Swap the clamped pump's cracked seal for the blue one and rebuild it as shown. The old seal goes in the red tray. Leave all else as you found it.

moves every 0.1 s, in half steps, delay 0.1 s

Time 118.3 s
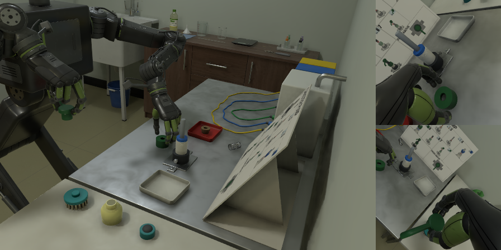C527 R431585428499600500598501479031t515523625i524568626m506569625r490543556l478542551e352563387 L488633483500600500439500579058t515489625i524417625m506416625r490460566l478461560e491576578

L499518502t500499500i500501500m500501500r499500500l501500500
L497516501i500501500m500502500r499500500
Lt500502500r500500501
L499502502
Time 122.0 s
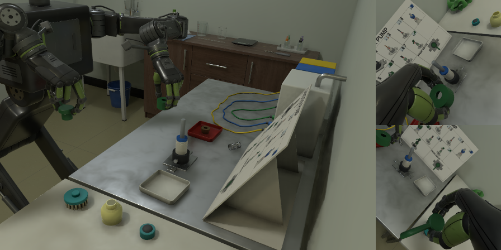C527 R431585428499600500598501479031t515523625i524568626m506569625r490543556l478542551e352563387 L489598482500600500439500579037t515480624i523427625m506429625r490458556l478458551e493558576

L525462464
L531478454
L534490450e504488453
L536496451
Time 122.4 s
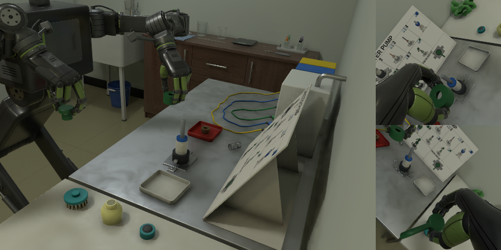C527 R431585428499600500598501479031t515523625i524568626m506569625r490543556l478542551e352563387 L496593472500600500439499579037t515480624i523427625m506429625r490458556l478458551e494554567

L535498453
L532502456
L528508463
L518518479
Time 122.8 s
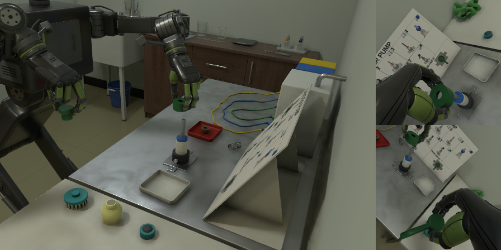C527 R431585428499600500598501479031t515523625i524568626m506569625r490543556l478542551e352563387 L503594461500600500439499579037t515480624i523427625m506429625r490458556l478458551e494555557

L507522492
L502512501
L499502504
hold
